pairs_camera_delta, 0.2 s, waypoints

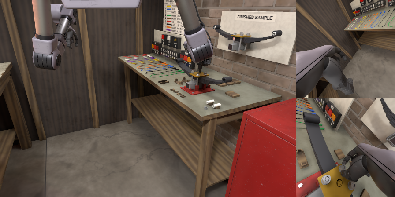R 342 -189 1298, -2 91 41, 57 -33 75, 3, tips 14 33 123, 22 60 125, 5 44 65, -12 41 57, -27 39 53. L -448 -307 1187, 0 91 42, 0 42 -91, 38, tips 15 -10 115, 24 -82 117, 5 -43 74, -11 -40 66, -27 -38 59. Base. Camera 1353, -1 -91 -41

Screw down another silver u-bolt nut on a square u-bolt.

R: position x=-3 y=+1 z=+1 rotation rx=+0.0 ry=+29.4 rz=+12.6 grip=-3 thumb thumb_x=+3 thumb_y=+13 thumb_z=-4 index index_x=-1 index_y=-12 index_z=-4 middle middle_x=+0 middle_y=+1 middle_z=-2 ring ring_x=+0 ring_y=+0 ring_z=+0 little little_x=+0 little_y=+0 little_z=-1 | L: position x=+0 y=+0 z=+0 grip=-1 thumb thumb_x=+0 thumb_y=+0 thumb_z=+0 index index_x=+0 index_y=+0 index_z=+0 middle middle_x=+0 middle_y=+0 middle_z=+0 ring ring_x=+0 ring_y=+0 ring_z=+0 little little_x=+0 little_y=+0 little_z=+0 | base forward=+0 left=+0 turn_left=+0.0
